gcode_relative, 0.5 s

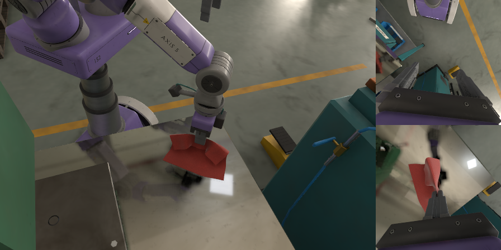R 570 -239 60, 1 0 -100, -11 99 0, 2. L 429 135 219, 0 0 -100, 0 100 0, 94. Camera 656 -646 607, -19 61 -77, 91 41 10

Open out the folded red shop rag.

T1 G91 G1 X-28.3 Y12.7 Z-0.2 A0.1 B0.2 C19.6 S0.0
